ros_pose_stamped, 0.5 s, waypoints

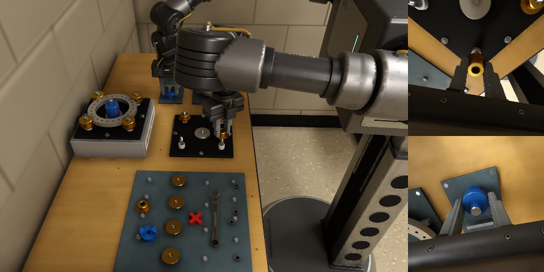R 620 -233 24, 0 0 -100, 100 3 0, 39. L 413 27 76, 0 0 -100, -82 -57 0, 25. Base. Camera 399 752 727, 7 -73 -68, -100 -10 0
right_pose: {position: {x: 0.6203, y: -0.2328, z: 0.0240}, orientation: {x: -0.697, y: -0.717, z: 0.001, w: 0.000}}
right_gripper: {position: 0.0387}
left_pose: {position: {x: 0.4131, y: 0.0266, z: 0.0759}, orientation: {x: -0.885, y: 0.465, z: -0.002, w: 0.001}}
left_gripper: {position: 0.0247}
base: {forward: 0.0000, left: 0.0000, turn_left: 0.000}

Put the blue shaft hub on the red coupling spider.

right_pose: {position: {x: 0.6203, y: -0.2326, z: 0.0237}, orientation: {x: -0.697, y: -0.718, z: 0.001, w: 0.000}}
right_gripper: {position: 0.0000}
left_pose: {position: {x: 0.4125, y: 0.0259, z: 0.0715}, orientation: {x: -0.885, y: 0.465, z: -0.002, w: 0.000}}
left_gripper: {position: 0.0000}
